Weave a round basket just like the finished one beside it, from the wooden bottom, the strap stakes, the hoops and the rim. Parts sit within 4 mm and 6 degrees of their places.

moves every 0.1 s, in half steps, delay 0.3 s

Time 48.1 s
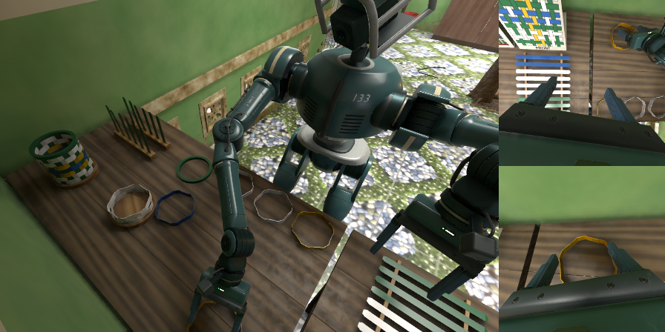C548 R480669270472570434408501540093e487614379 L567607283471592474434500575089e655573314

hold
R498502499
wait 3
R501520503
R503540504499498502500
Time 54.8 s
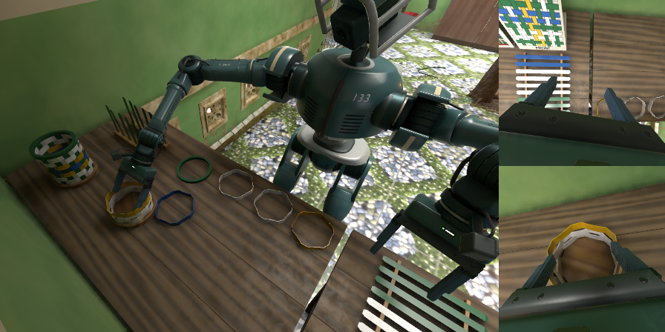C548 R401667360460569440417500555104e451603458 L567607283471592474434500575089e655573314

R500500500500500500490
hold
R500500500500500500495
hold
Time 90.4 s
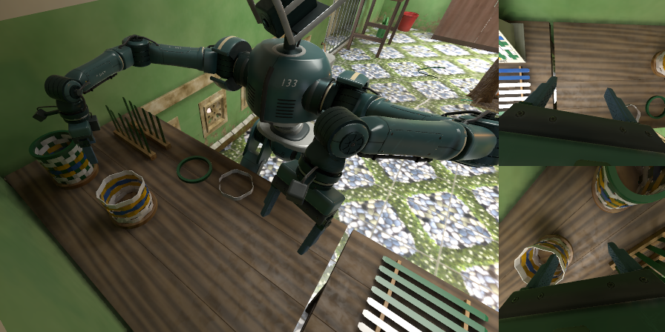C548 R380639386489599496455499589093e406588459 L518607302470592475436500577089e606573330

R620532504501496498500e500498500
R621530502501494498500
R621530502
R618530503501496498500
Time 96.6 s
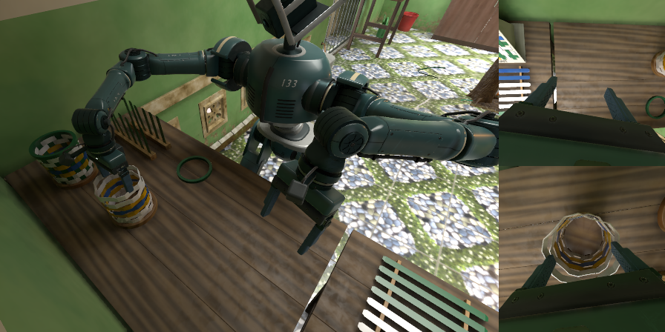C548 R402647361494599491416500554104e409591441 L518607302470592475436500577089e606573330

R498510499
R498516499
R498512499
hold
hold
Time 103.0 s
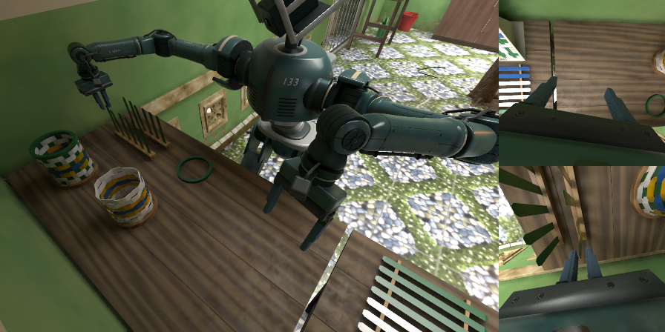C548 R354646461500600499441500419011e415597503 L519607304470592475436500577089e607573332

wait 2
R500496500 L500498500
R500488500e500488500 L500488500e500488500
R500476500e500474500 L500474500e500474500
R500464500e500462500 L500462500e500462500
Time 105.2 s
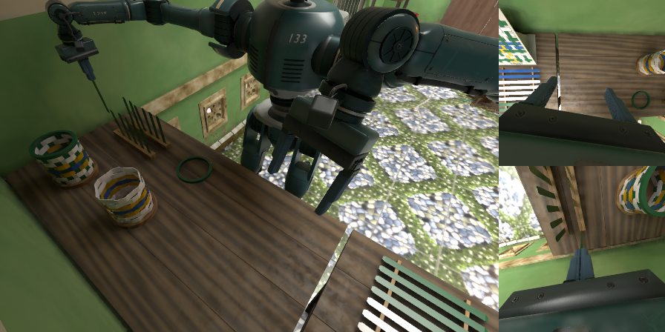C548 R353614461500600499441500419000e415567503 L519575304470592475436500577089e607542332

R500490500
R500498500
L500500500
hold
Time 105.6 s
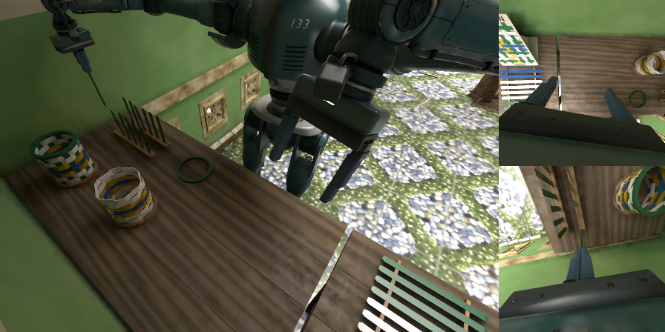C548 R353607461500600499441500419000e415559503 L519568304470592475436500577089e607534332

hold
R506478492
R516462476500498500500
R535470444
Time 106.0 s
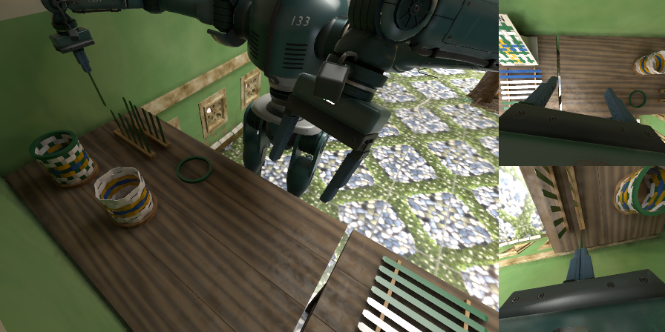C548 R353607461500600499441500419000e415558503 L519568304470592475436500577089e608534332

R555490417
R563498404500498500500
R564500402
R568500399500498500500
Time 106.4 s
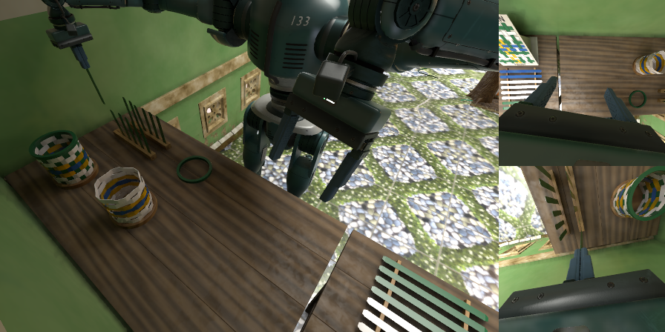C548 R357601455500600499441499419000e415557502 L519568304470592475436500577089e607534332

R568500399
R566500398499498497500
R566502398499498497500
R566502398500498500500e482484434
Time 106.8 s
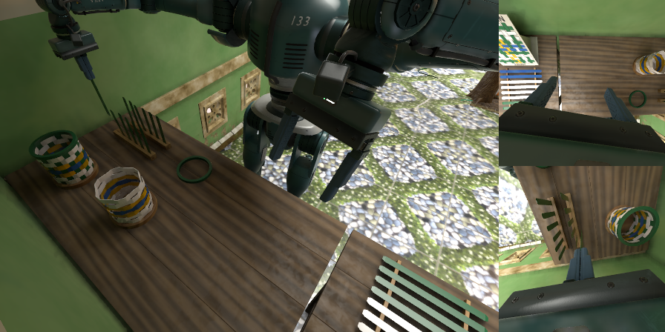C548 R371601434500600500442500418000e412557496 L519568304470592475436500577089e607534332

R564500402500498500500e485484433
R564496402
R566498403498498499500
R566500403
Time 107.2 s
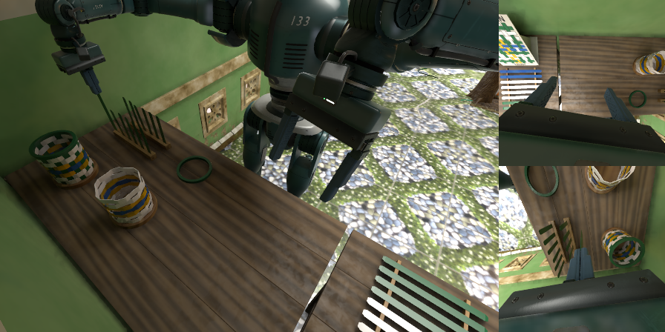C548 R385602413500600500443500418000e408555484 L519568304470592475436500577089e607534332

R566500403500496500500
R560504411
R550508426
R533518454
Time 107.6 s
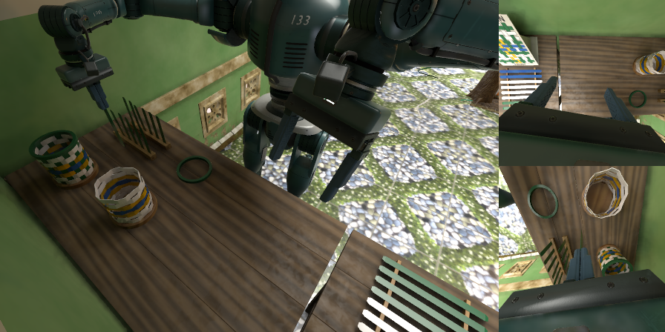C548 R399601392500600500444500417000e406553467 L519568304470592475436500577089e608533332

R516524476
R505518494
R500506500
hold
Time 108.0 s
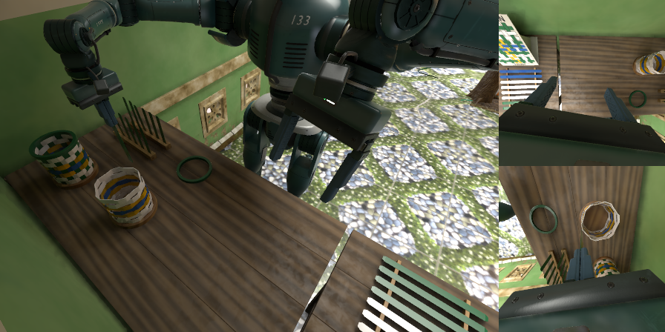C548 R410603376500600500446500416000e408553451 L519568303470592475436500577089e608533332

hold
hold
hold
R502502496e501496498
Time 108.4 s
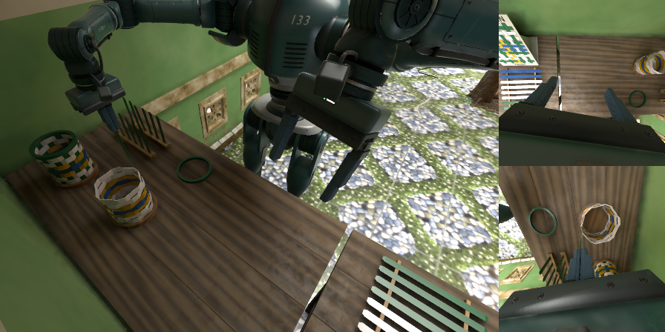C548 R411606376500600500446500416000e408554450 L519568304470592475436500577089e608533332

R503504495e502492496
Re501498498
R502502501
hold
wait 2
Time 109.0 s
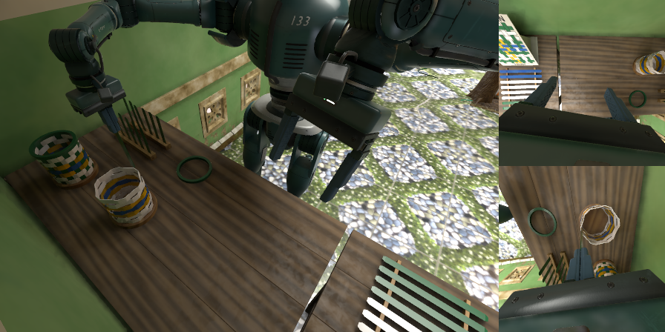C548 R411606375500600500446500416000e408554450 L519568304470592475436500577089e608534332

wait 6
R500506500e500504500 L500506500e500506500
R500516500e500516500 L500516500e500518500
R501530498e500530500 L500530500e500530500
R499540497e500538500 L500540500e500540500
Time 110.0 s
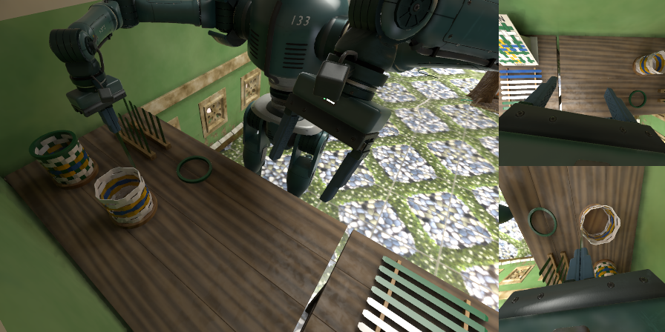C548 R411606375500600500446500416000e408554450 L519568304470592475436500577089e607534332

R498550499e500546500 L500552500e501546498
R500550500e499544502 L500550500e503544499
R500542500e499540502 L500542500e500540500
R500536500e499538502 L500538500e500538500
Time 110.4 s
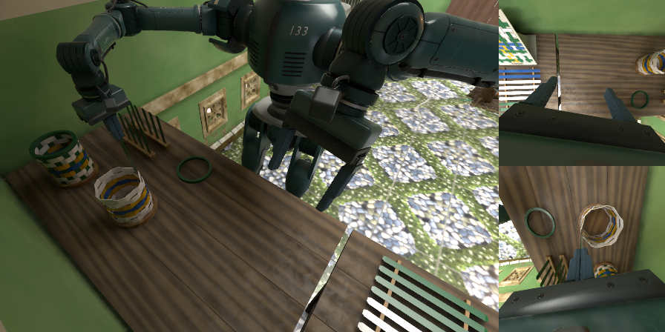C548 R411614375500600500446500416000e408559450 L519576304470592475436500577089e608539332

R500536500e499538502 L500536500e500536500
R500536500e499536502 L500534500e500536500
R500536500e500536500 L500536500e500536500
R500534500e500534500 L500536500e500536500
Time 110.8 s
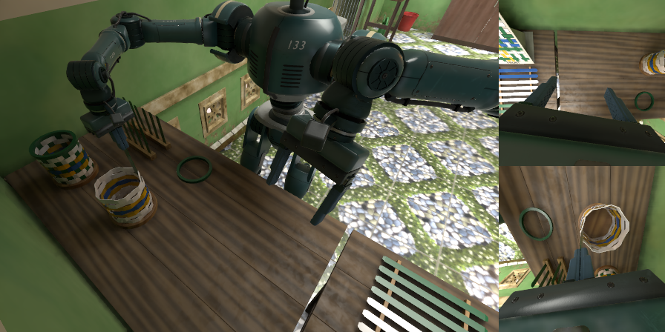C548 R411623375500600500446500416000e408568450 L519585304470592475436500577089e608548332

R500536500e500536500 L500536500e500536500
R500536500e500536500 L500536500e500538500
R500536500e500536500 L500536500e500536500
R500536500e500536500 L500536500e500536500
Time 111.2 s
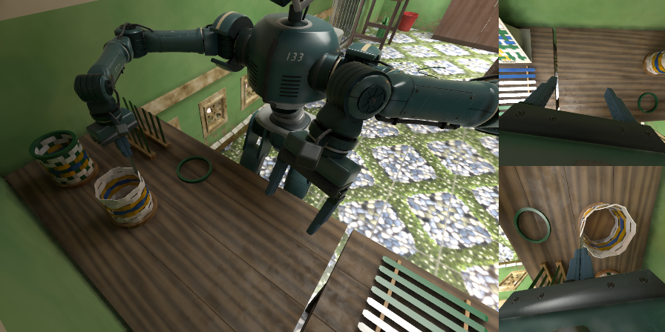C548 R411631375500600500446500416000e408576450 L519593304470592475436500577089e608556332

R500538500e500538500 L500536500e500536500
R500536500e500536500 L500536500e500536500
R500534500e500534500 L500534500e499534502
R500528500e500534500 L500530500e499536502
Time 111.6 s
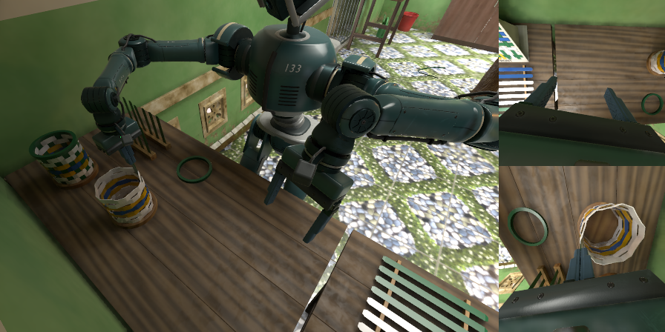C548 R411639375500600500446500416000e408584450 L519600304470592475436500577089e608564332

R500518500e500526500 L500518500e497526501
hold
hold
hold
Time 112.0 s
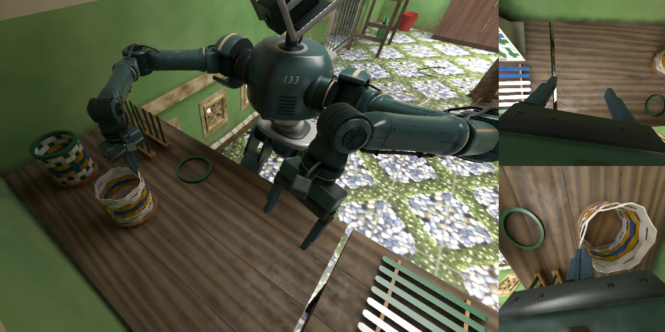C548 R411645375500600500446500416000e408591450 L519607304470592475436500577089e608572332

hold
hold
R500500500500500500515
L500500500
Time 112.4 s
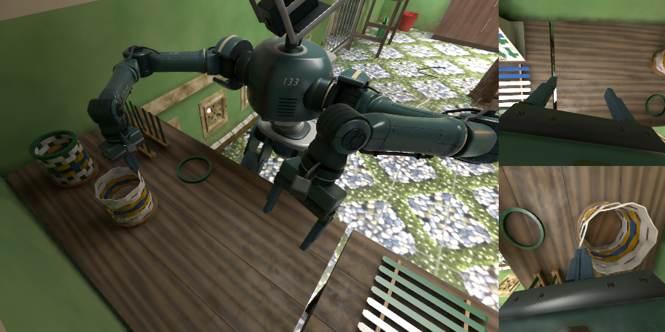C548 R411645375500600500446500416000e408593450 L519607304470592475436500577089e608573332

hold
hold
hold
hold
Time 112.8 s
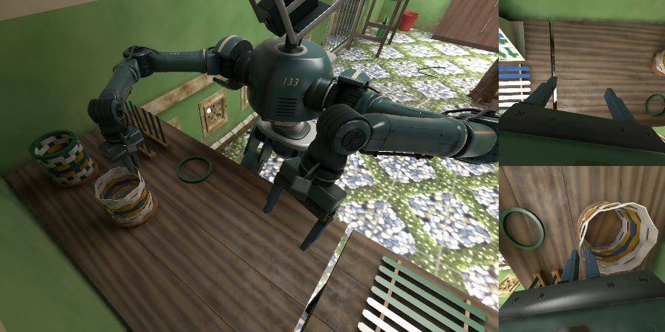C548 R411645375500600500446500416015e408593450 L519607304470592475436500577089e608573332

R497480505
R490460517
R471462548500500500504
R453480582500502500500
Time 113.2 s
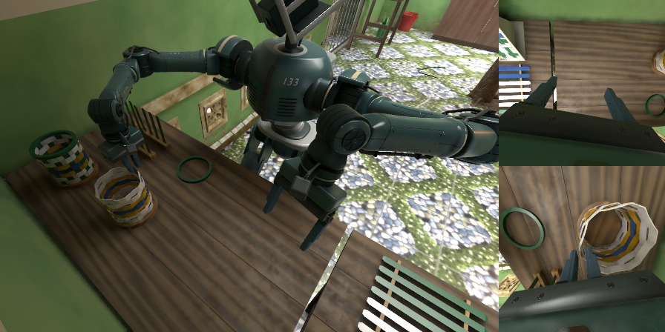C548 R411645375500600500446500416015e408593450 L519607304470592475436500577089e608573332

R440494598
R439498602
R439498602500502500500
R440500602
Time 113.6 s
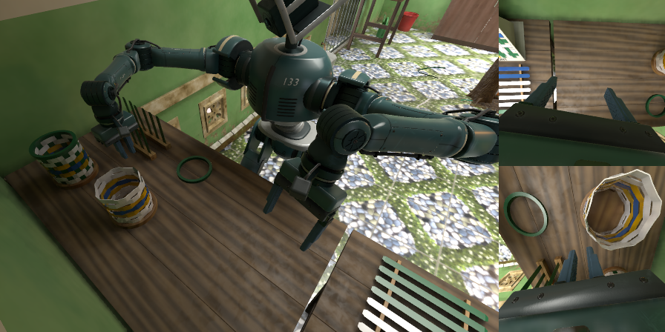C548 R404639387500600499445499417019e407591460 L519607304470592475436500577089e608573332

R439500602501502498500
R438500599503502499500
R438498599502504501500
R437498601500504500505
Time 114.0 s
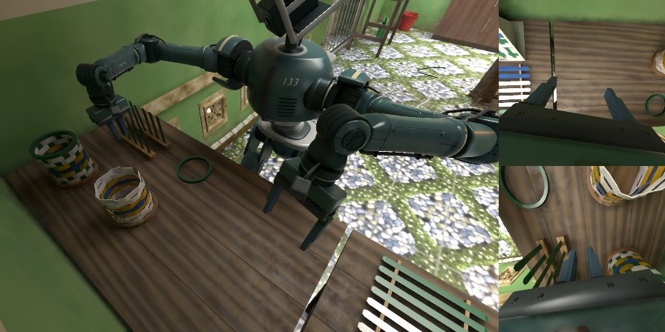C548 R390638409500600499444499417019e407593480 L519607304470592475436500577089e608573332

R439498602500502500500
R439498602
R443500597502502501500
R446506592
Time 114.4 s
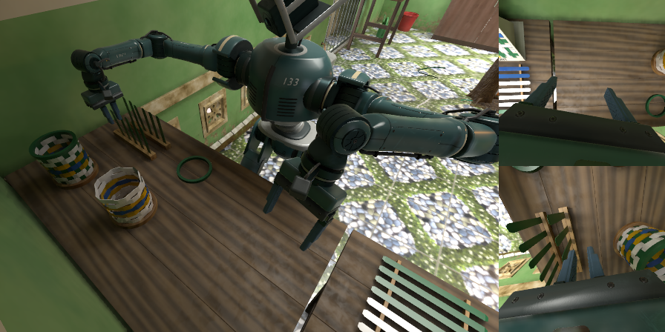C548 R377638430501600499442500418024e412596494 L519607304470592475436500577089e608573332

R459514569
R473518543
R487512518500502500503
hold
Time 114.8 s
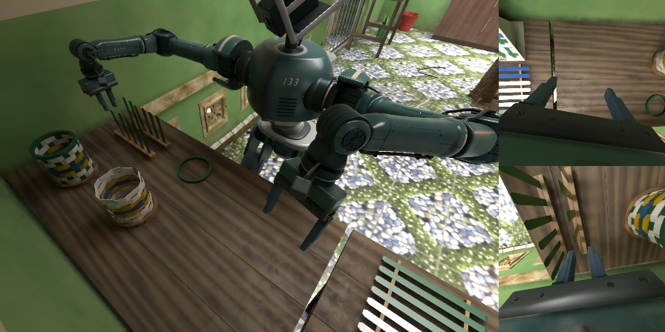C548 R365639450501600499441500419024e416597503 L519607304470592475436500577089e608573332

R500502500500500500495
hold
hold
hold
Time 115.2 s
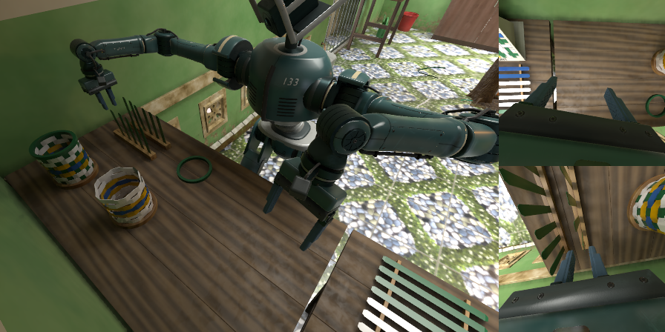C548 R363641454501600499441500419027e417597505 L519607304470592475436500577089e608573332

hold
R500510500
R500520500
R499524502502500501500
R499520502
R500512500
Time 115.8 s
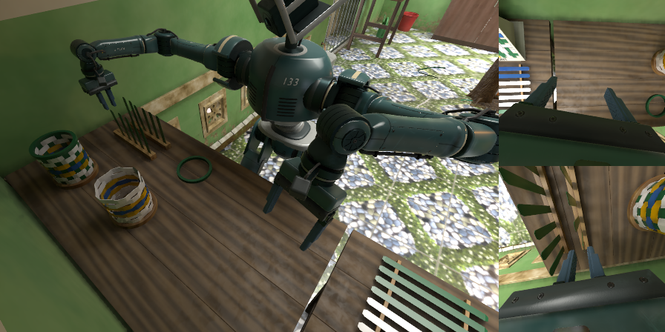C548 R363642454501600499441500419022e417597505 L519607304470592475436500577089e608573332

hold
hold
R500500500500500500478
hold
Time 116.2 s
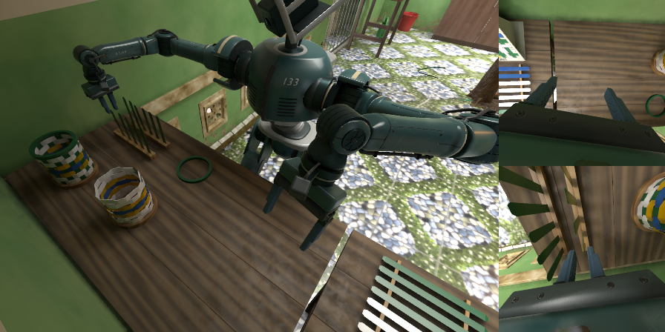C548 R363646454500600500441500419022e417598505 L519607304470592475436500577089e607573332

hold
hold
hold
hold
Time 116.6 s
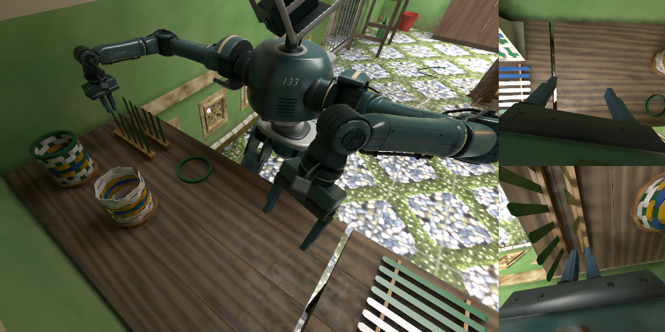C548 R363646454500600500441500419008e417598505 L519607304470592475436500577089e607573332

R500498500
R500492500 L500494500
R500482500e501482503 L500482500e500482500
R500470500e501464503 L500468500e500466500
R500458500e501454503 L500458500e500456500
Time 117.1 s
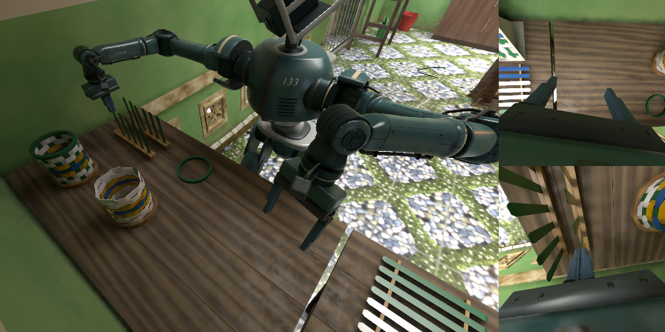C548 R363646454500600500441500419000e417598505 L519607304470592475436500577089e608573332

R500450500e502454501 L500450500e500454500
R500444500e500454500 L500442500e497452501
R500448500e500456500 L500448500e499454502
R500456500e500458500 L500456500e500458500
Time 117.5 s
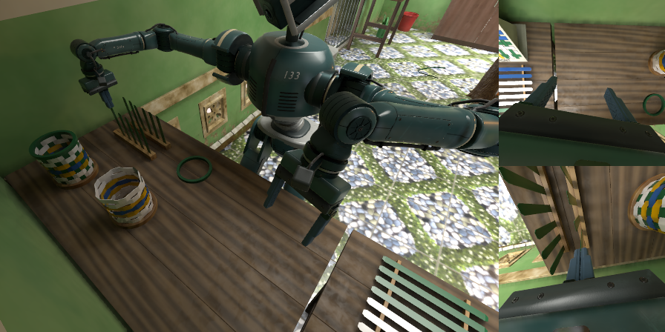C548 R363639454500600500441500419000e417592505 L519601304470592475436500577089e607567332

R500458500500500500500e502458501 L500460500e500458500
R500458500e502458501 L500460500e500458500
R500458500e502458501 L500458500e500458500
R500460500e502458501 L500458500e500458500
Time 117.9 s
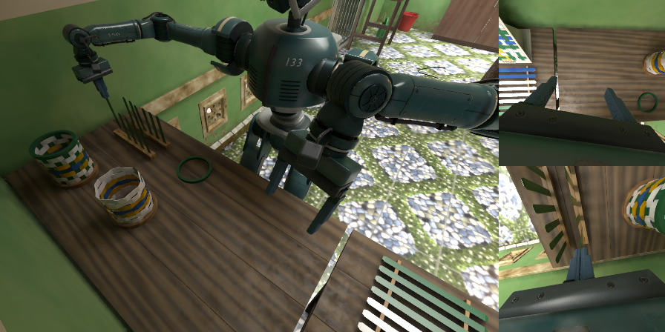C548 R363628454500600500441500419000e417582505 L519590304470592475436500577089e607557332

R500462500e502458501 L500462500e500460500
R500460500e502458501 L500460500e500460500
R500460500e500460500 L500460500e500460500
R500460500e500462500 L500460500e500460500
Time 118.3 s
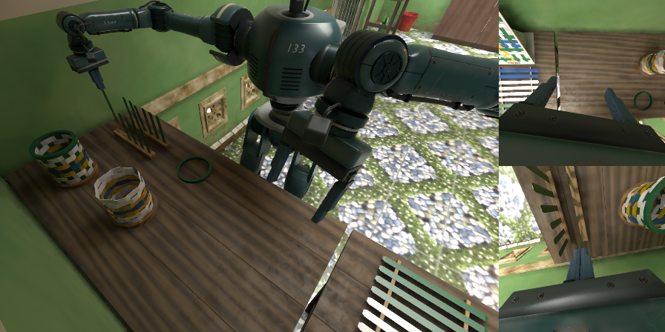C548 R363620454500600500441500419000e417573505 L519581304470592475436500577089e607548332

R500462500e500462500 L500462500e500460500
R500468500e501462503 L500470500e503462499
R500480500e501468503 L500482500e503472499
hold
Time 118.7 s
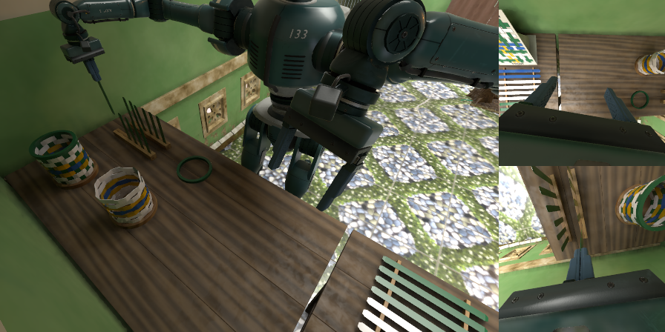C548 R363611454500600500441500419000e417565505 L519573304470592475436500577089e607539332

hold
hold
hold
hold
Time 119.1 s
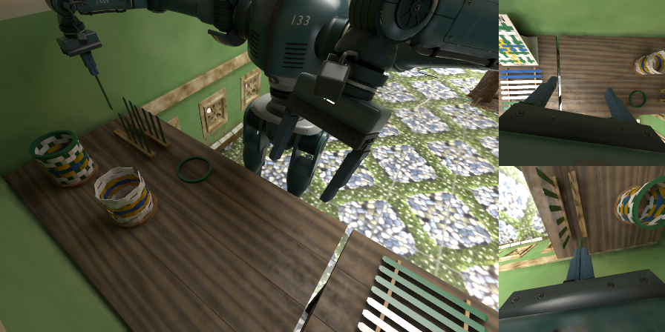C548 R363607454500600500441500419000e417558506 L519568304470592475436500577089e608534332

R504480491500494500500 L500498500
R511464477500490500500
R528472445500484500500
R545490415500482500500
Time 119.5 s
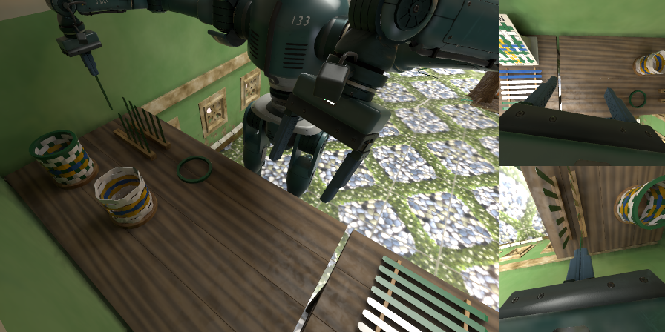C548 R363607454500600500441500419000e417559506 L519568304470592475436500577089e608534332

R552500399500480500500
R553498397500478500500
R554498395500478500500
R556500396500480500500e477488436
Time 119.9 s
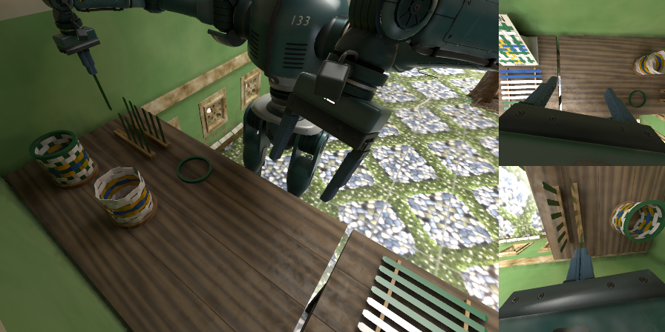C548 R368602444500600500450500413000e415558502 L519568304470592475436500577089e608534332

R556502396500480500500e480482431
R556500396498478499500e481486427
R554498400498478499500
R555500398500478500500
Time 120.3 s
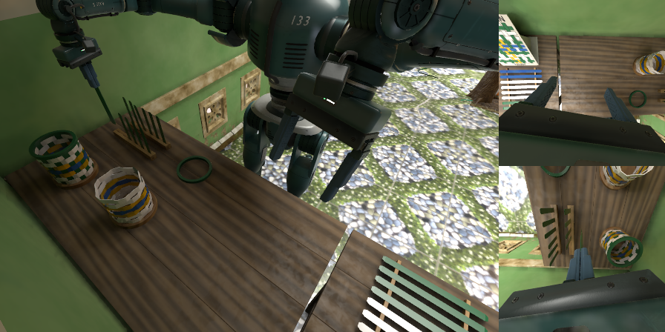C548 R380602422500600500464500407000e410556490 L519568304470592475436500577089e608534332

R553500397500480500500
R552500399500480500500
R547504410498480499500
R540508426498484499500
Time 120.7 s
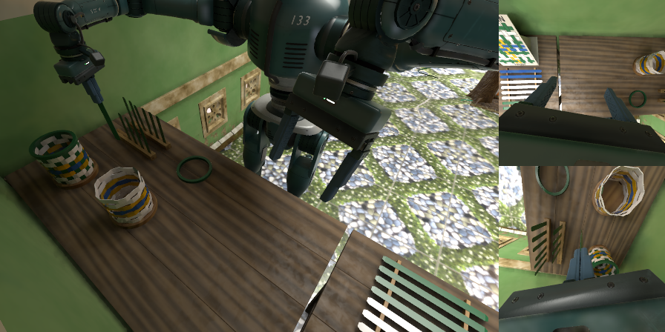C548 R392602400500600500479500402000e407554473 L519568304470592475436500577089e608534332

R522516453500490500500
R511524477
R503518493
hold
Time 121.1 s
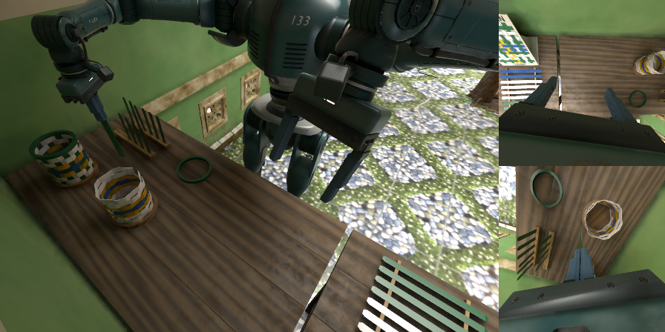C548 R402602380500600500493500400000e407553455 L519568303470592475436500577089e608534332

hold
hold
hold
hold
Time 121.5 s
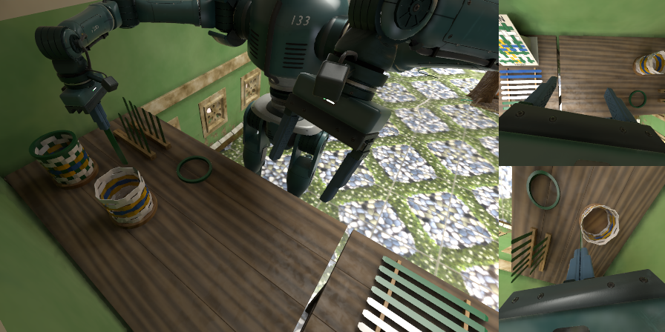C548 R403606377500600501495501400000e407555452 L519568304470592475436500577089e608534332

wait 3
R497502501498500499500
R497504501
hold
hold
R500500500
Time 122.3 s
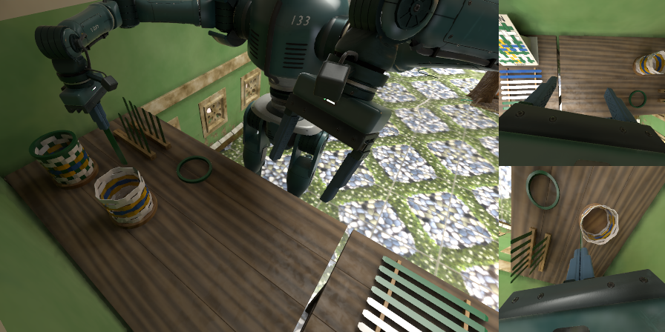C548 R403606378500600500495500400000e407555452 L519568303470592475436500577089e608534332

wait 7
R500502500 L500502500
R500510500e500504500 L500510500e500512500
R500524500e500516500 L500524500e500526500
R500536500e500534500 L500536500e500538500
R500546500e500544500 L500546500e500542500
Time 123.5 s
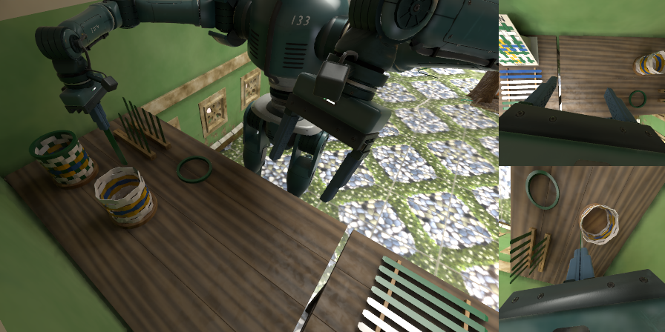C548 R403606378500600500495500400000e407555453 L519568304470592475436500577089e608534332

R500554500e500548500 L500552500e503546499
R500550500e500544500 L500548500e501544498
R500538500e499538502 L500538500e500538500
R500536500e499536502 L500538500e500536500
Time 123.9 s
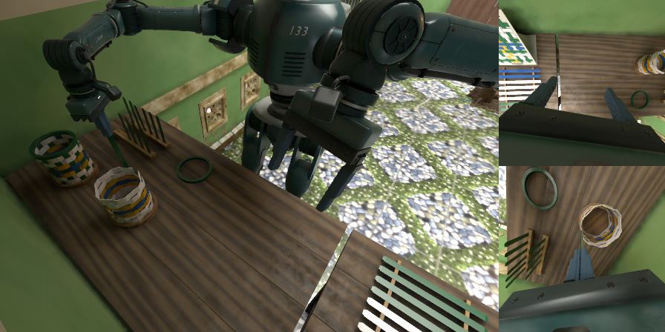C548 R403614378500600500495500400000e407561453 L519576304470592475436500577089e608541332

R500534500e500534500 L500534500e500536500
R500536500e500536500 L500536500e500536500
R500536500e500538500 L500538500e500536500
R500536500e500536500 L500536500e500536500
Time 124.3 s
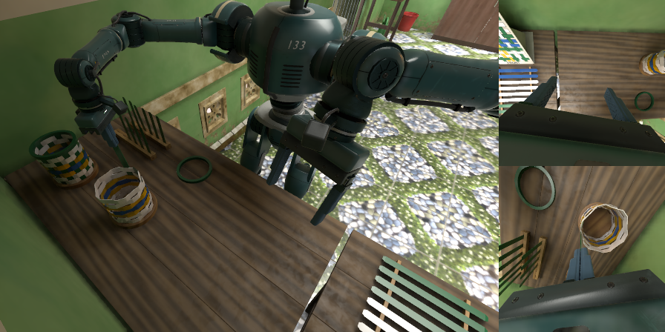C548 R403623378500600500495500400000e407570453 L519585304470592475436500577089e608549332

R500534500e500534500 L500534500e499536502
R500538500e500540500 L500538500e499540502
R500544500e500546500 L500544500e500544500
R500544500e500544500 L500544500e500544500
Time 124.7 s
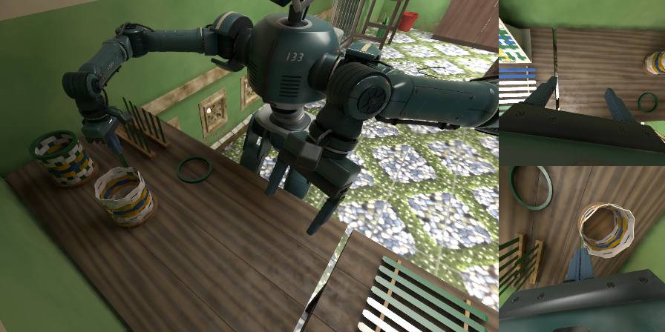C548 R403631378500600500495500400000e407577453 L519593303470592475436500577089e608557332

R500542500e500542500 L500542500e500544500
R500538500e500542500 L500536500e498542499
R500526500e500534500 L500526500e497534501
R500514500 L500514500e499518502
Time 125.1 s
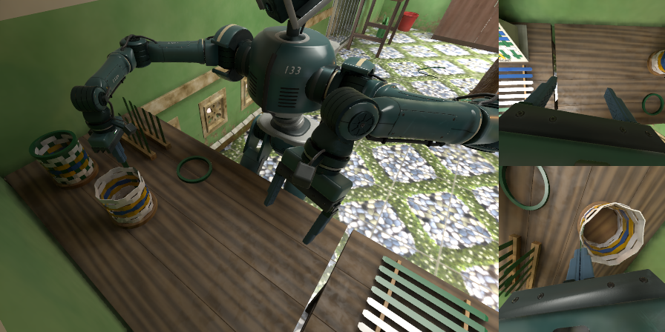C548 R403640378500600500495500400000e407586453 L519602303470592475436500577089e608566332

hold
hold
hold
hold
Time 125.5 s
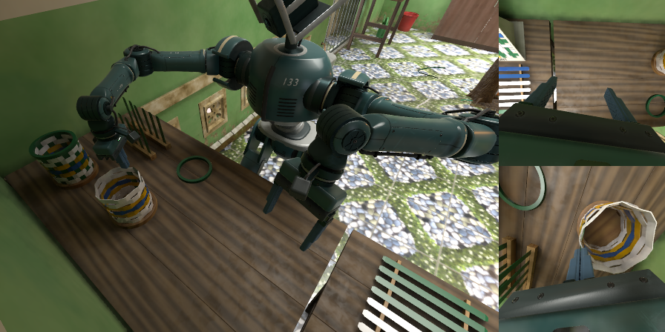C548 R403646378500600500495500400000e407593453 L519608303470592475436500577089e608573332

R500500500500498500515
hold
R500500500500500500500
hold
